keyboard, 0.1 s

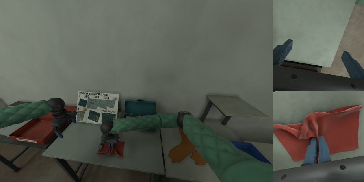R -182 692 391, 0 100 0, -99 0 13, 5. L -477 546 428, 0 100 0, -14 0 -99, 110. Camera 718, 0 49 87, 100 0 0

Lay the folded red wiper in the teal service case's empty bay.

R> r4 x3
